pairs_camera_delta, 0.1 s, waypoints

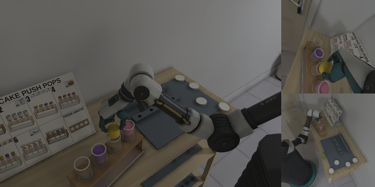R -96 122 755, 0 76 65, -97 15 -17, 24, tips 15 20 125, 15 72 126, 7 45 65, -10 42 58, -22 41 53. Base. Camera 803, 1 -76 -65

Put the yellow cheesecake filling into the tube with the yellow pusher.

position x=+0 y=+4 z=-2 grip=-15 thumb thumb_x=+1 thumb_y=+7 thumb_z=-1 index index_x=+1 index_y=-7 index_z=-1 middle middle_x=+0 middle_y=+0 middle_z=+0 ring ring_x=+0 ring_y=-2 ring_z=+1 little little_x=+1 little_y=-1 little_z=+1 | base forward=+0 left=+0 turn_left=+0.0
